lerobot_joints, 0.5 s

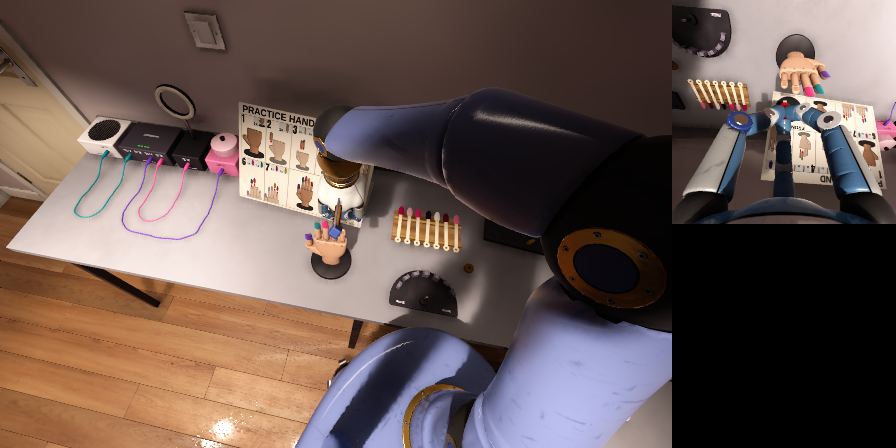R joints -39 17 24 110 -15 51 -14, 296 366 288, 12 4 -99, 8 100 5, 0, tips 0 -6 146, 7 5 145, -7 3 147. Torso joints 596. Base. Head 33 59. Camera -3 188 825, 43 28 -86, 54 -84 0
{"j1.pos": -39.1, "j2.pos": 16.5, "j3.pos": 24.5, "j4.pos": 109.5, "j5.pos": -15.3, "j6.pos": 51.0, "j7.pos": -13.8, "grip.pos": 0, "thumb_x.pos": 0.0, "thumb_y.pos": -6.2, "thumb_z.pos": 145.9, "index_x.pos": 7.0, "index_y.pos": 4.6, "index_z.pos": 145.2, "middle_x.pos": -6.7, "middle_y.pos": 3.4, "middle_z.pos": 146.5, "t1.pos": 596.3, "forward.pos": 0.0, "left.pos": 0.0, "turn_left.pos": 0.0, "pan.pos": 33.0, "tilt.pos": 59.1}

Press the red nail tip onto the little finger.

{"j1.pos": -41.8, "j2.pos": 19.3, "j3.pos": 22.4, "j4.pos": 115.4, "j5.pos": -22.4, "j6.pos": 41.2, "j7.pos": -8.3, "grip.pos": 0, "thumb_x.pos": 0.0, "thumb_y.pos": 4.3, "thumb_z.pos": 139.3, "index_x.pos": -6.5, "index_y.pos": -1.3, "index_z.pos": 137.3, "middle_x.pos": 10.3, "middle_y.pos": -7.6, "middle_z.pos": 133.8, "t1.pos": 596.4, "forward.pos": 0.0, "left.pos": -0.1, "turn_left.pos": 0.0, "pan.pos": 33.0, "tilt.pos": 59.1}
